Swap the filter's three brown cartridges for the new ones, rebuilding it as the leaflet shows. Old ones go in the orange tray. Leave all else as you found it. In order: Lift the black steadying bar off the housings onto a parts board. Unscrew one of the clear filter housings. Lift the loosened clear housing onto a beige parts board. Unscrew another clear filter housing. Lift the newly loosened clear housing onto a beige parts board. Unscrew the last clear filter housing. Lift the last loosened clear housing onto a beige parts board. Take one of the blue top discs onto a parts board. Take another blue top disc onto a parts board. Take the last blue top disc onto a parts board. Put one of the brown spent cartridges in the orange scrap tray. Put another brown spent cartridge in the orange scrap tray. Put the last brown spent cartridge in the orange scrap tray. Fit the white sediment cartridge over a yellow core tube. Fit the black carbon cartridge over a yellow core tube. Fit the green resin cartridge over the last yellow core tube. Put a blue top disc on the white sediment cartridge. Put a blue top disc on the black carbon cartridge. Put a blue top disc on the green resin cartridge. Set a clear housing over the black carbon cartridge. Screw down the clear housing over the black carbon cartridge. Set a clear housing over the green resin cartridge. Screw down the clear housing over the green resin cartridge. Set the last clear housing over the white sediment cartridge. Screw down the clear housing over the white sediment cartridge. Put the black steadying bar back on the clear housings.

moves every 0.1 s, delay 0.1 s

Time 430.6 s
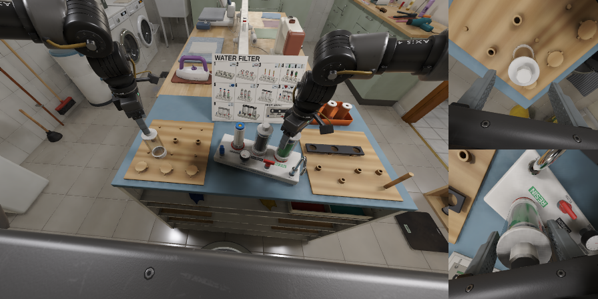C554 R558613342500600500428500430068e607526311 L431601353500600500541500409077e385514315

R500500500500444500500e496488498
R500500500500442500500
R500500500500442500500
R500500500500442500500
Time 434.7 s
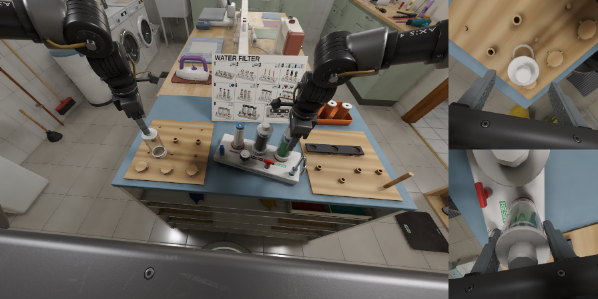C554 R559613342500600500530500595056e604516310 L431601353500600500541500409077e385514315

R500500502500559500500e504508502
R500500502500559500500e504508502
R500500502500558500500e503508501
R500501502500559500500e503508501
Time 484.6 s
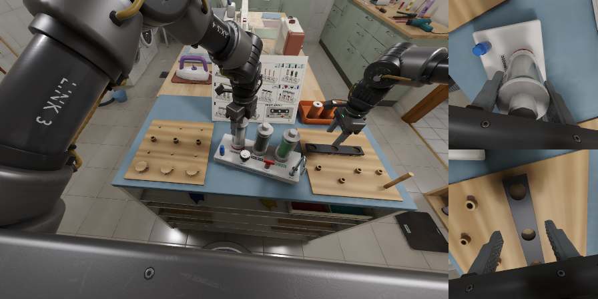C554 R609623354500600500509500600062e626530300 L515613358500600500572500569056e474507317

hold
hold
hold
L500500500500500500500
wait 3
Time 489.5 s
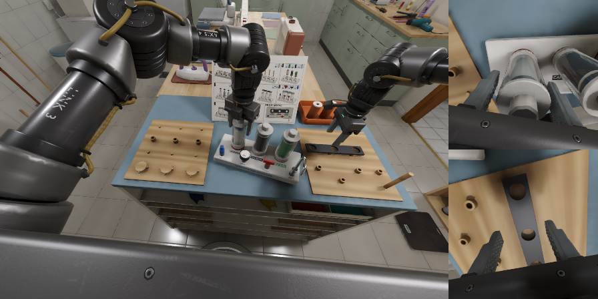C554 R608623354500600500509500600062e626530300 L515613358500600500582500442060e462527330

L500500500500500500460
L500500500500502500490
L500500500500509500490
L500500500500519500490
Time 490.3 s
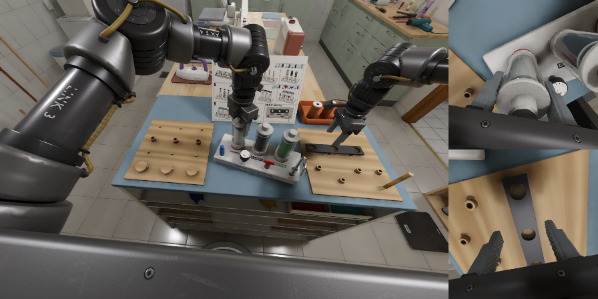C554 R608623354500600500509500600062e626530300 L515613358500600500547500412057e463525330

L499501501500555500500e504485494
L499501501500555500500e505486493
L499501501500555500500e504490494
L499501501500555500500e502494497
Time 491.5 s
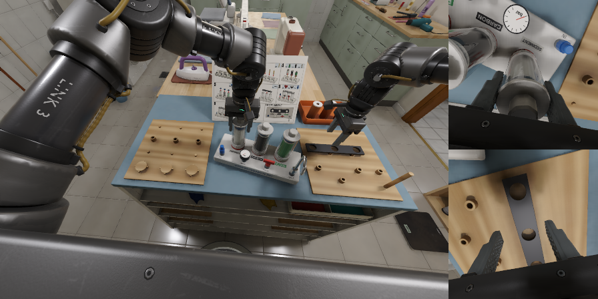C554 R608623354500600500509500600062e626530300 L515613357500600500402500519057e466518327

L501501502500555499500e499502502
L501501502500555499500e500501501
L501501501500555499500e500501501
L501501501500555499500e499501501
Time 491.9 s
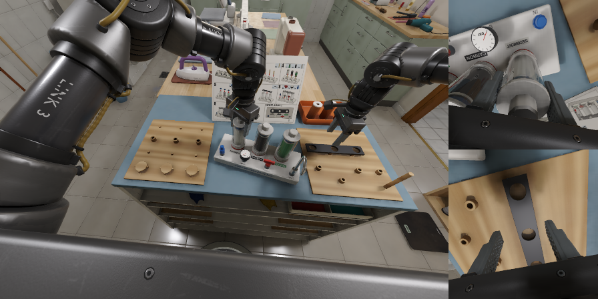C554 R609623354500600500509500600062e626530300 L515613357500600500442500581057e466518327

L501501501500555499500e500501501
L502501501500555499500e500502501
L502501501500555500500e500501501
L501501501499554500500e500501501
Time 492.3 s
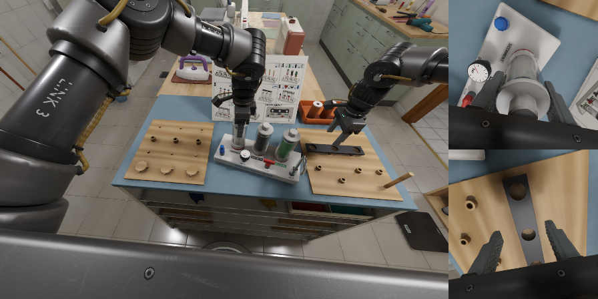C554 R609623354500600500509500600062e626530300 L515614357500600500513500599057e465518327

L501501500499550500500e500502501
L501501500500545500500e500501499
L501501500499535500500
L501501500499525500500
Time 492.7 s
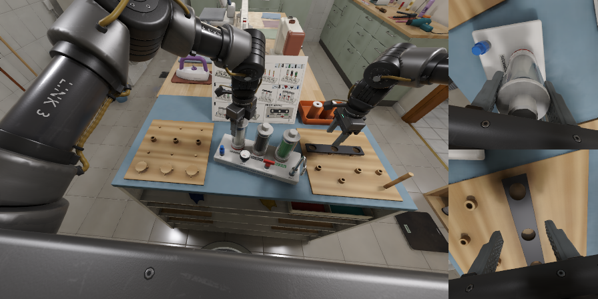C554 R608623354500600500509500600062e626530300 L515614357500600500571500570057e465518327

L501501500500514500500
hold
hold
hold
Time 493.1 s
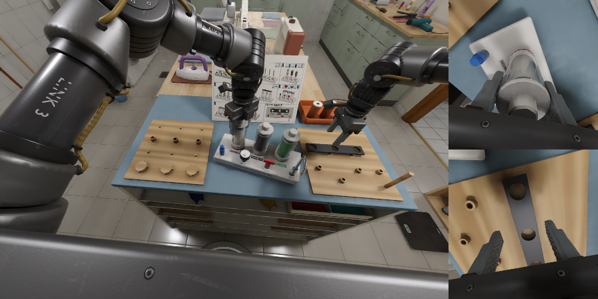C554 R608623354500600500509500600062e626530300 L515613358500600500583500556057e466517326

L501501500499499500514
L501501500499499500512
hold
hold
L500499499500498500500
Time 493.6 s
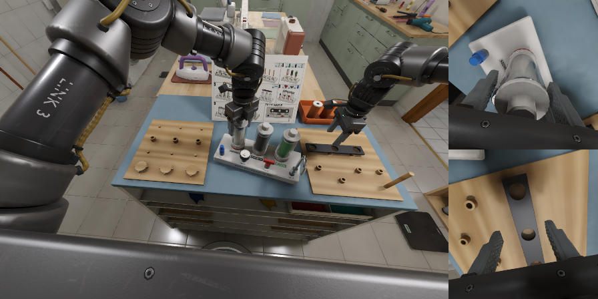C554 R608623354500600500509500600062e625530300 L515614358500600499582500557071e466517326

L500499499501491500500
L499500500500481500500
L499500500500470500500
L500500500500461500500
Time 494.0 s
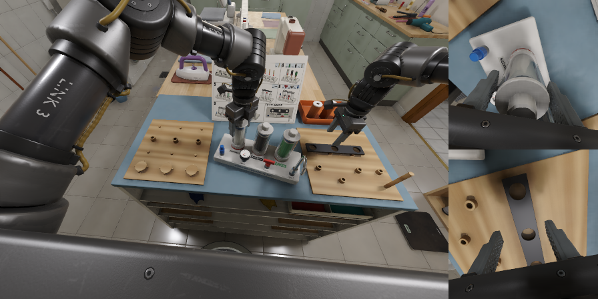C554 R608623354500600500509500600062e626530300 L515614358500600500575500566069e466518326

L500500500500453500500
L500500500500448500500
L500500500500445500500
L500500500500445500500
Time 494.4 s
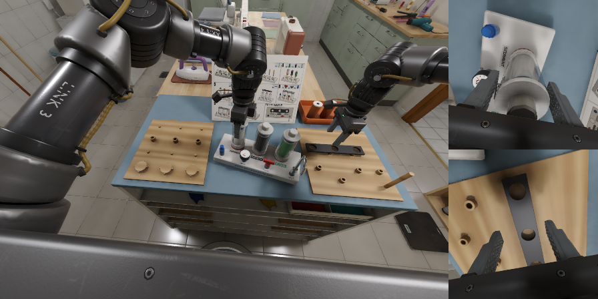C554 R608623354500600500509500600062e626530300 L515614357500600500523500597069e464522328

L500500500500445500500
L499500500500446500500e499507503
L499500500500446500500e500501501
L500500499500445500500e501499500
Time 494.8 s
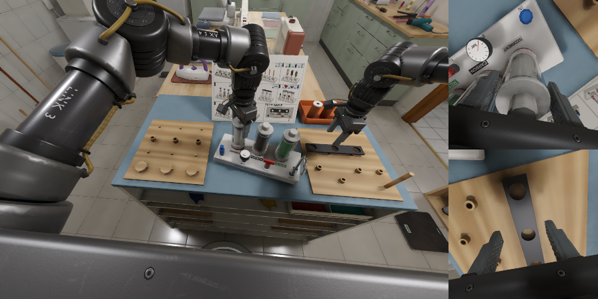C554 R608623354500600500509500600062e626530300 L515614357501600500450500587069e462527330

L500500499500445500500e502499499
L500500499499445500500e501501500
L500500500499445500500e501499500
L500499500500445500500e501500500
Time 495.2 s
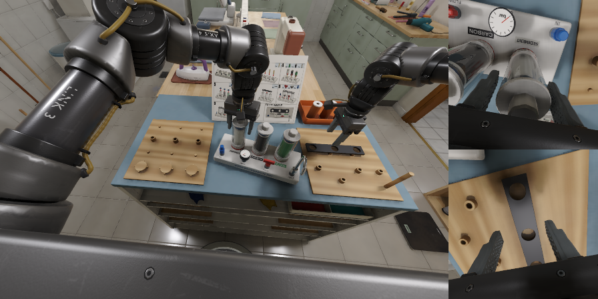C554 R608623354500600500509500600062e625530300 L515614357500600500404500529069e462526330

L499500500500445501500e501500500
L500500500500445500500e500500500
L500500500500445500500e500501500
L500500500500445500500e500501500
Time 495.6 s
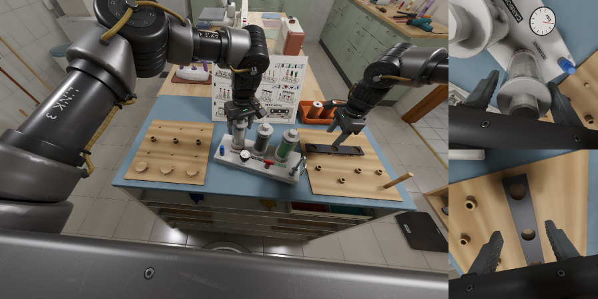C554 R608623354500600500509500600062e625530300 L515614358500600500411500455069e462527330

L500499500500445500500e500500500
L499499500500445500500e500499500
L499501499500445500500e500500500
L500500499499445500500e500501500
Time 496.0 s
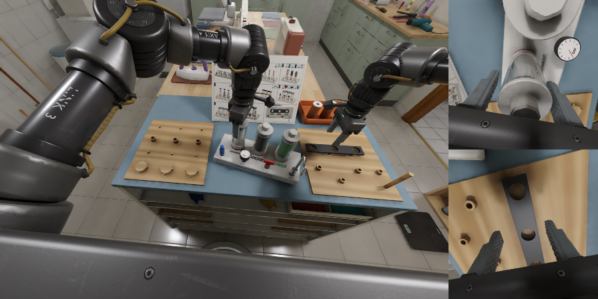C554 R608623354500600500509500600062e626530300 L515614358500600500466500406069e462527330

L500500500499445500500e501500500
L500500500500446500500e501501500
L500500500500450500500e500499500
L500500499500455500500e500501500
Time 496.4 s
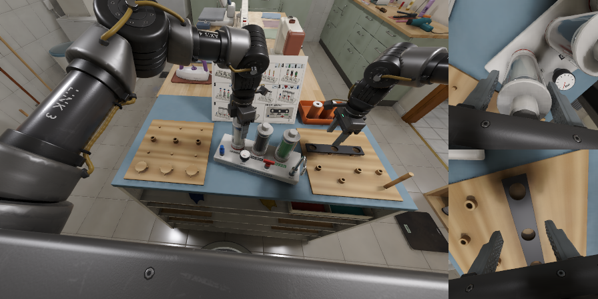C554 R608623354500600500509500600062e625530300 L515614358500600500539500408069e462527330

L499499500500465500500e501498499
L500500500500475500500e501498499
L500500500500486500500
hold
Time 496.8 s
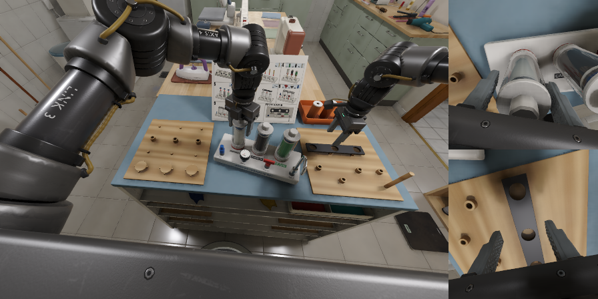C554 R608623354500600500509500600062e626530300 L515614357500600500579500439069e463526330

hold
hold
L500499500500501500460
L500499500500500500460
L500500500500500500460
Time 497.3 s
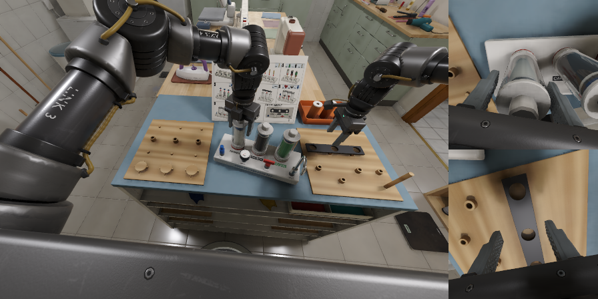C554 R608623354500600500509500600062e626530300 L515614357500600500582500442069e463526330

L500500500500500500460
L500500500500502500490
L500500500500509500490
L499500500500519500490
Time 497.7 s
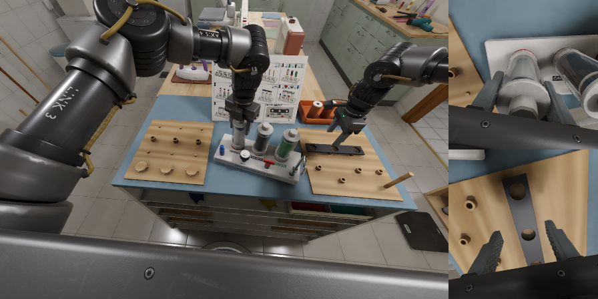C554 R608623354500600500509500600062e626530300 L515614358500600500581500442056e463526330

L499500500500531500500
L499500500500540500500
L499500500500548500500e503487495
L499500500500552500500e505486494
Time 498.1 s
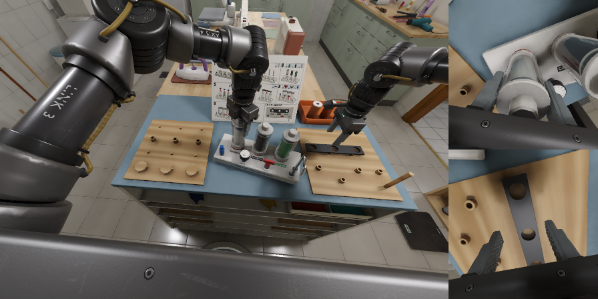C554 R608623354500600500509500600062e625530300 L515614358500600500554500416056e463524329

L499500500500554500500e505486494
L499500500500554500500e504489495
L499500501500555500500e502494497
L499500501500555500500e501499499
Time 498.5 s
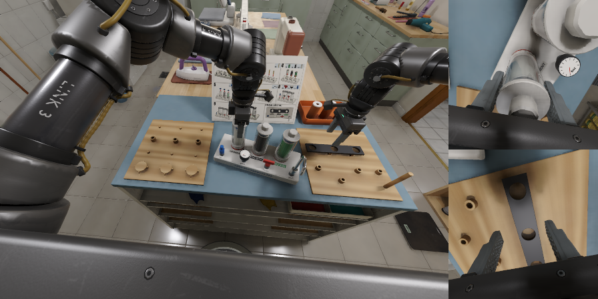C554 R608623354500600500509500600062e625530300 L515614357500600500484500401056e465519327

L499500501500554500500e499501501
L499500502500554500500e500499500
L499500502500555500500e500499500
L499500502500555500500e500501500
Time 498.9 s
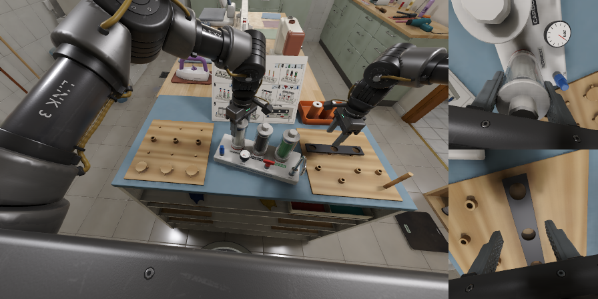C554 R608623354500600500509500600062e625530300 L515615357500600500421500439056e465519327

L500500502500555500500e499501500
L500500502500555500500e500500499
L500500502500555500500e500500500
L500500502500555499500e500500500
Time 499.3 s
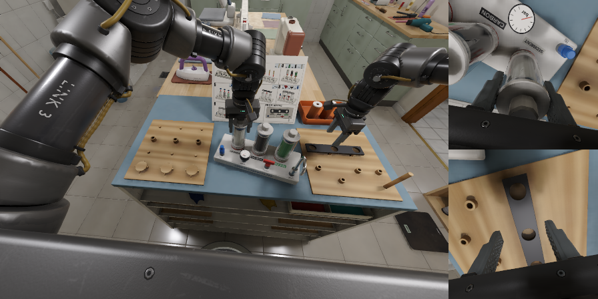C554 R608623354500600500509500600062e626530300 L515614357500600500401500510056e465519327

L501500502500555499500e500500500
L501500502500555499500e500501500
L501500502500555499500e500500500
L501500502500555499500e500500500
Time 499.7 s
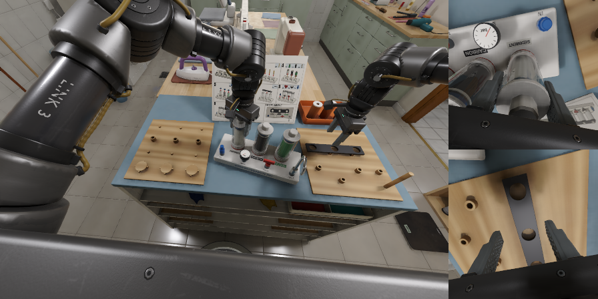C554 R609623354500600500509500600062e626530300 L515614357500600500434500576056e465518327

L502500501500554500500e500501501
L502500501500555500500e500503502
L502500501500555500500e501500500
L502500501500554500500e501500499
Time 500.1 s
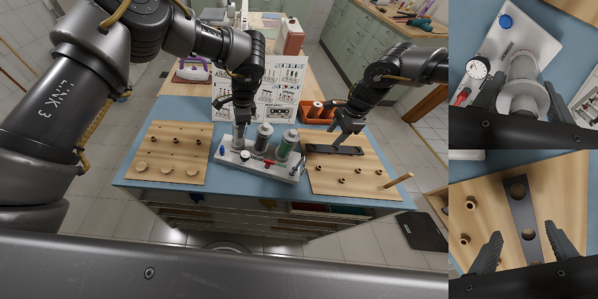C554 R609623354500600500509500600062e626530300 L515615357500600500504500600056e465519327

L502500500500550500500e501501500
L502500500500545500500e500501500
L502500500500535500500
L501500500500525500500
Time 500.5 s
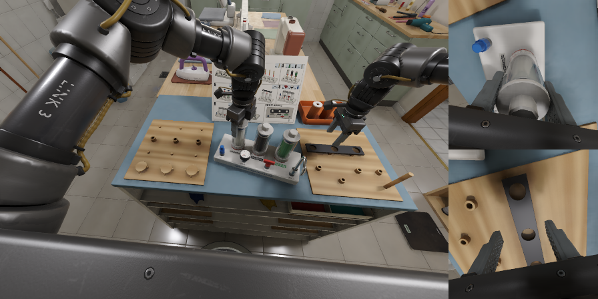C554 R609623354500600500509500600062e626530300 L515615357500600500567500574056e465519327

L501500500500514500500
hold
hold
L501500500500499500514
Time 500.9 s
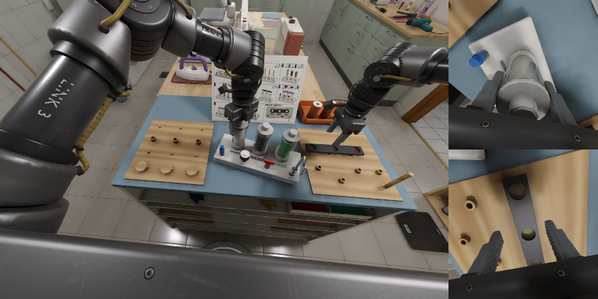C554 R608623354500600500509500600062e626530300 L515615358500600500583500556056e466518326

L501500500500499500512
hold
L500500499500500500500
hold
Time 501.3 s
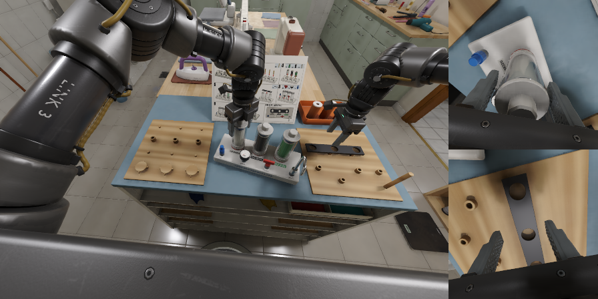C554 R608623354500600500509500600062e625530300 L515615358500600500582500557069e466518326

L499499500500495500500
L500499500500486500500
L500500500500474500500
L500500500500463500500
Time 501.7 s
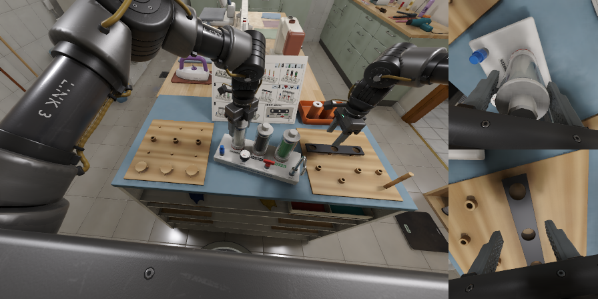C554 R608623354500600500509500600062e626530300 L515614357500600500578500563068e466518327

L500500500500454500500
L500500500500448500500
L500500500500445500500
L499500500500444500500
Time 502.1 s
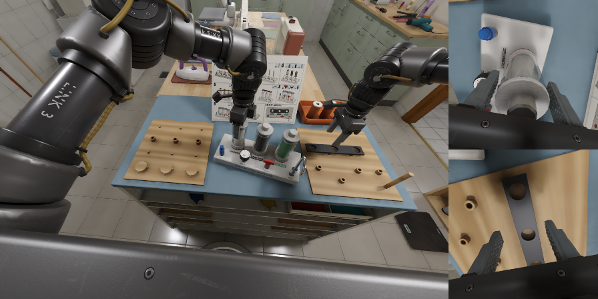C554 R608623354500600500509500600062e626530300 L515614357500600500529500596068e464522328

L500500500500443500500
L500500500500444500500e498507502
L500500499500443500500e500503501
L499500499500443500500e500500500
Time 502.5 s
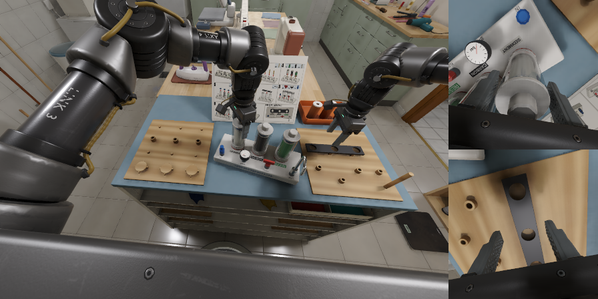C554 R608623354500600500509500600062e626530300 L515614358501600500454500589068e462527330

L500500499500443500500e501498500
L499500500500444500500e501500500
L500499500500443500500e501499500
L500500500499443500500e501501500
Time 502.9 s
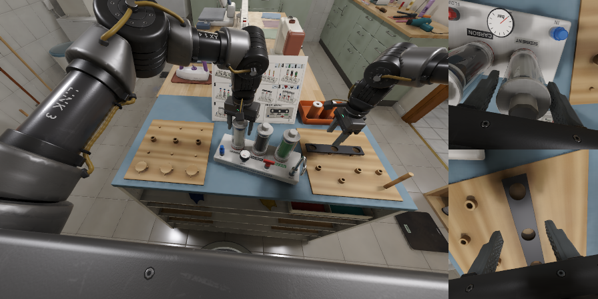C554 R608623354500600500509500600062e626530300 L515614358500600500405500531068e462527330

L500499500500443500500e501501500
L500500499500443500500e501500500
L500500499500443500500e501498499
L499500500500444500500e501499500
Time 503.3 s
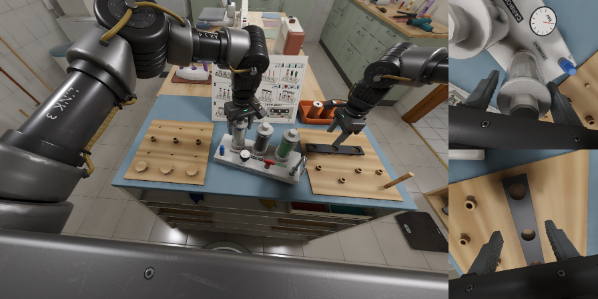C554 R608623354500600500509500600062e625530300 L515614357500600500411500454068e462527330

L499500500499443500500e501500500
L500500500499443500500e500501501
L500500500500446500500e501500500
L500500500500450500500e500502500
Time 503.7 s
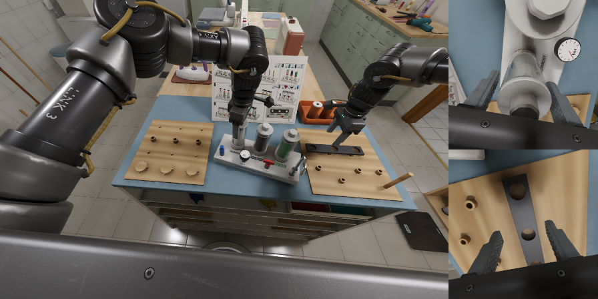C554 R608624354500600500509500600062e626530300 L515615358500600500468500405068e462527330

L499500500500459500500e500499499
L499499500500468500500e500499500
L500499500500480500500
hold
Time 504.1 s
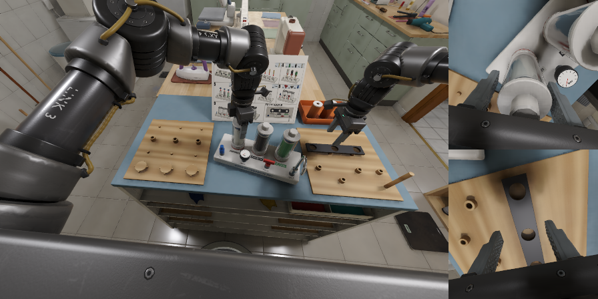C554 R608623354500600500509500600062e625530300 L515614358500600500526500403068e462526330

hold
hold
L499500500500500500460
L499500499500500500460
L499500499500500500460
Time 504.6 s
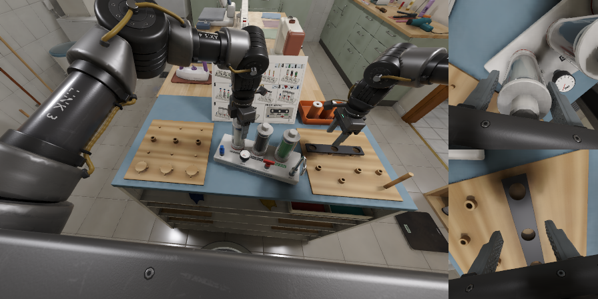C554 R608623354500600500509500600062e625530300 L515615358500600500534500406068e462527330

L500500500500500500460
L500499501500500500490
L500499501500500500490
L500499501500502500490
L500500501500510500500
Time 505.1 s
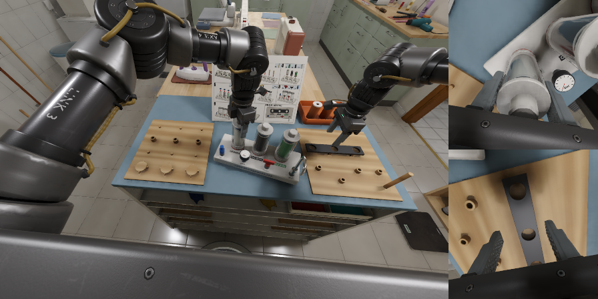C554 R608623354500600500509500600062e626530300 L515615357500600500534500406057e462527331

L500500501500520500500
L500500501500532500500
L500500501500542500500
L500500501500548500500e504486494
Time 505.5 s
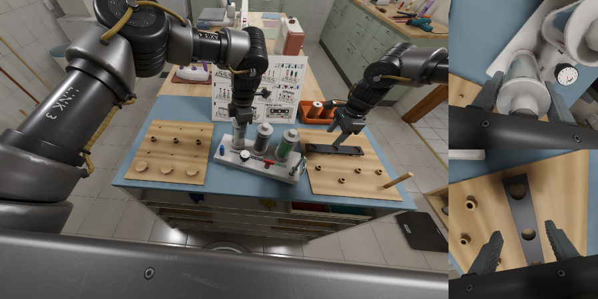C554 R608623354500600500509500600062e626530300 L515615357500600500510500400057e463526330

L500500501500552500500
L500500501501553500500
L500500501501554500500
L500500501501554500500e503492496
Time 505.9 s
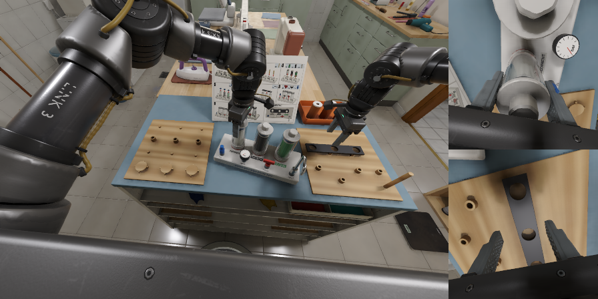C554 R608623354500600500509500600062e625530300 L515615358500600499444500417057e464521328

L500500501501553500500e500498499
L500500501501554499500e499498500
L500500501501554499500e499499500
L500500501500553499500e498500501
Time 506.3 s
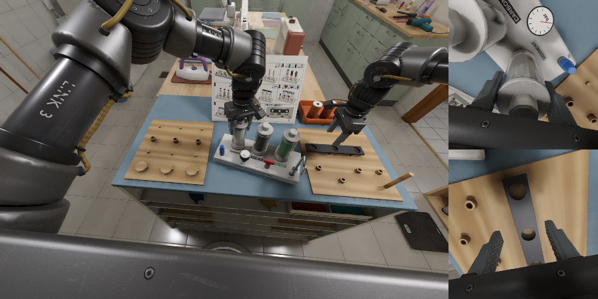C554 R608623354500600500509500600062e626530300 L515615357500600500403500476057e465519327

L500500501500553499500e499500500
L500500501500554499500e499500500
L500500501500554499500e498501501
L500500501500553499500e498499501
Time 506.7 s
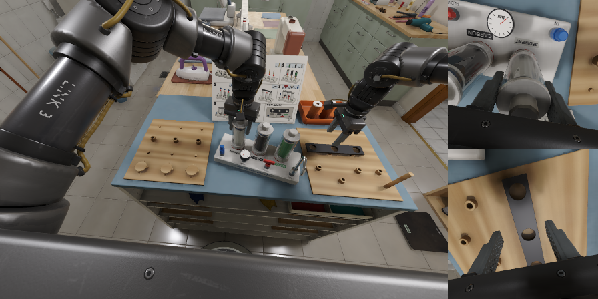C554 R608623354500600500509500600062e626530300 L515614357500600500412500548057e466519327

L500500501500552499500e499500501
L500500501500548499500e499500500
L500500501500542499500e498502501
L500500501500534499500e499500501
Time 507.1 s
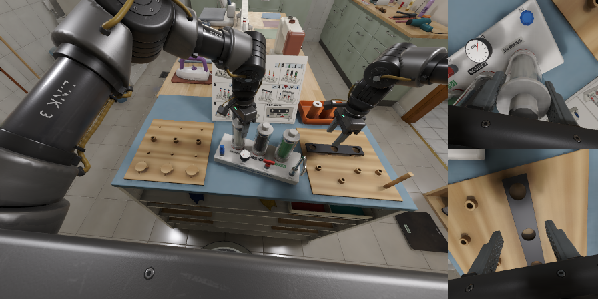C554 R608623354500600500509500600062e625530300 L515615357500600500464500593057e466519327

L500500501500526499500e498501502
L500500501500518499500e498502502
L500500501500512499500e497503502
L500500501500509499500
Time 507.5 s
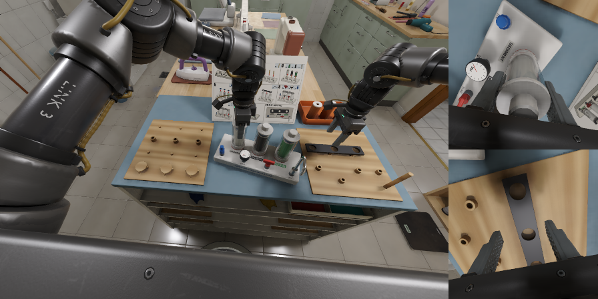C554 R608623354500600500509500600062e626530300 L515615357500600500502500600057e465519327

L500500501500509499500
L500500501500509499500
L500500501500508499500
L500500501500508499500
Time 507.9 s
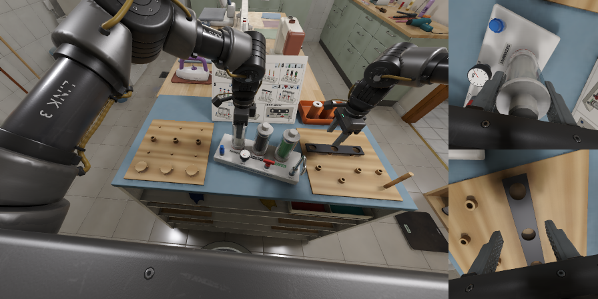C554 R608623354500600500509500600062e625530300 L515615357500600500515500599057e465519327

L500500501500508499500
L500500501500509499500
L500500501500509499500e498502501
L500500501500509499500e497504502
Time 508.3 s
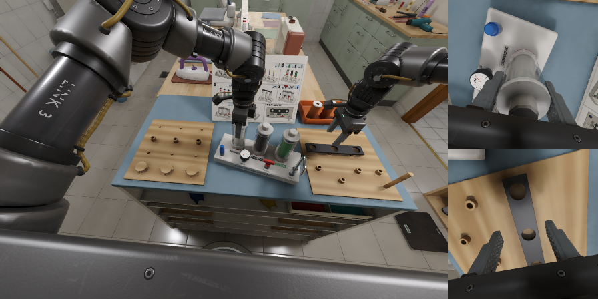C554 R608623354500600500509500600062e625530300 L515615357500600500526500597057e466518327

L500500501500509499500e498503502
L500500501500508500500e499501502
L500500500500500500500
hold
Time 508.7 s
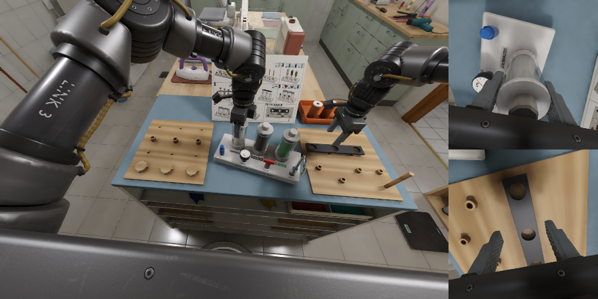C554 R608623354500600500509500600062e626530300 L515615357500600500535500594057e465519327

hold
hold
hold
L500500500500498500518
hold
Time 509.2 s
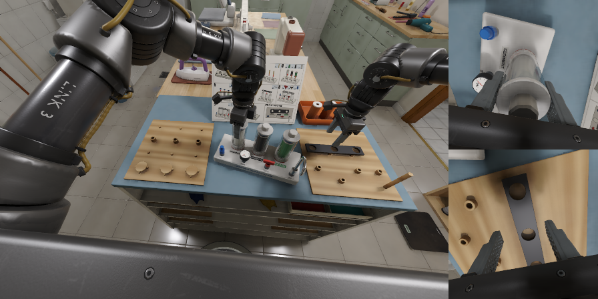C554 R608624354500600500509500600062e626530300 L515615357500600500535500594057e465520327

L500500500500498500500
hold
hold
hold
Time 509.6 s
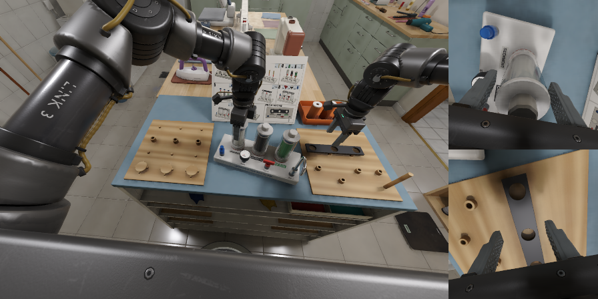C554 R608624354500600500509500600062e625530300 L515615357500600500533500594075e465520327

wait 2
L500496500
L500491500
L500483500
L499477499500500500503
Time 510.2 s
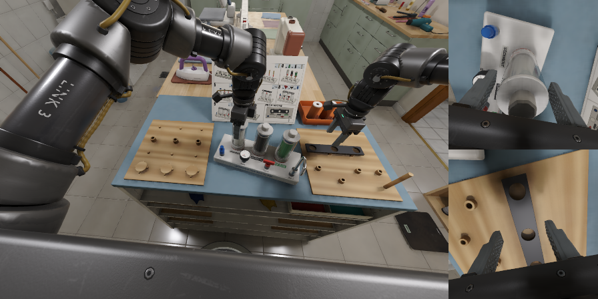C554 R608624354500600500509500600062e625530300 L515613357500600500533500594075e465519327

L497469499
L494465498500500500504
L486464495
L477468492e476473491
